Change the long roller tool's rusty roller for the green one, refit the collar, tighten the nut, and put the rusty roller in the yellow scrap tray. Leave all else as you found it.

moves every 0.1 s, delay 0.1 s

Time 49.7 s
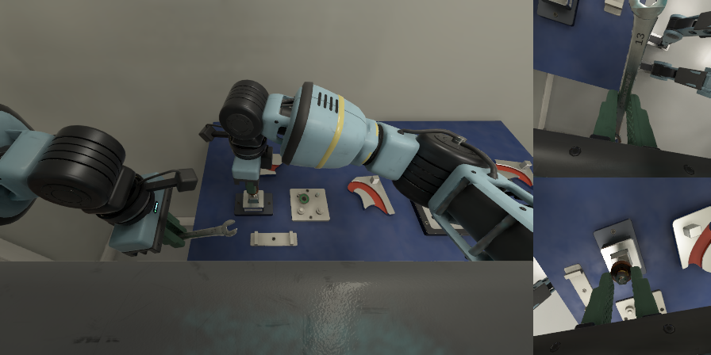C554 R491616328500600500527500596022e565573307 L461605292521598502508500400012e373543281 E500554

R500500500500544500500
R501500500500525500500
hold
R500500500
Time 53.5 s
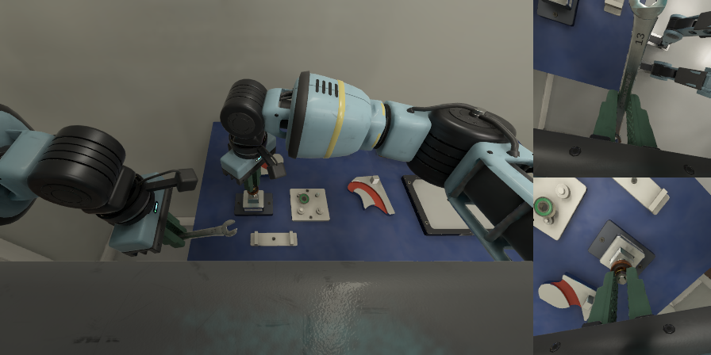C554 R491616328500600500437500422013e567562310 L461605292521598502508500400012e373543281 E500554

R500499500500500500500
R500498500
hold
hold
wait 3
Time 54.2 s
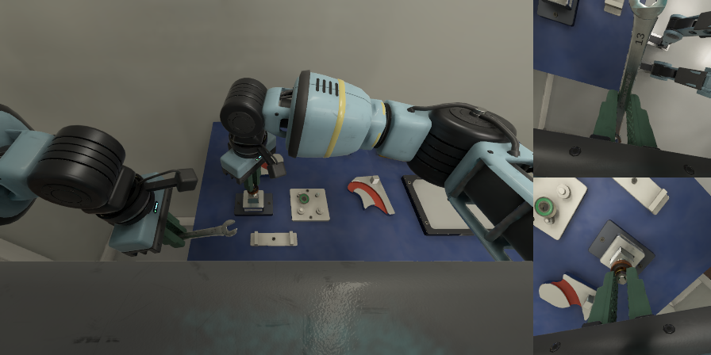C554 R491615328500600500437500422013e567561310 L461605292521598502508500400012e373543280 E500554

hold
R500499500
hold
R500498499
hold
R500498500
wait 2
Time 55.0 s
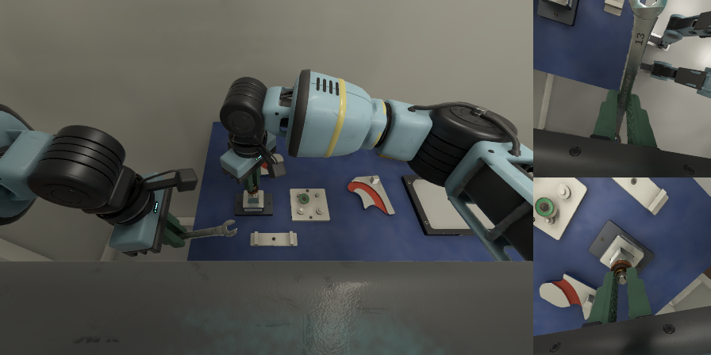C554 R491615328500600500437500422013e567561310 L461605292521598502508500400012e373543280 E500554

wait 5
R500500500
R500501500
R500502500
hold
R500501500
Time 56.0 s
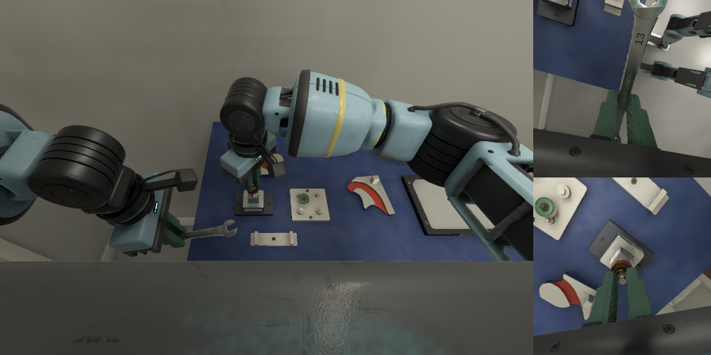C554 R491615328500600500437500422013e567562310 L461605292521598502508500400012e373543281 E500554

hold
hold
R500500500
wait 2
R500500500500500500514
